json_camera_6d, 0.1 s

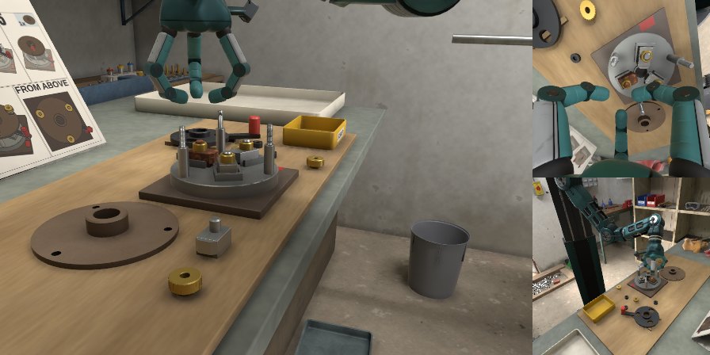R -94 -105 613, -2 94 34, 20 33 -92, 35, tips 0 -27 137, 22 12 137, -22 13 137. Base. Camera 237, 2 -94 -34
{"arm": {"position": [-0.094, -0.105, 0.613], "rotation": [0.979, -0.048, 0.196, 0.201, 0.335, -0.921], "gripper": 0.035, "thumb": [0.000, -0.027, 0.137], "index": [0.022, 0.012, 0.137], "middle": [-0.022, 0.013, 0.137]}, "base": [0.000, 0.000, 0.000]}

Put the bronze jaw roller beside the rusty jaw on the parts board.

{"arm": {"position": [-0.094, -0.092, 0.608], "rotation": [0.979, -0.052, 0.198, 0.204, 0.330, -0.922], "gripper": 0.032, "thumb": [0.000, -0.030, 0.138], "index": [0.017, 0.010, 0.134], "middle": [-0.017, 0.010, 0.134]}, "base": [0.000, 0.000, 0.000]}
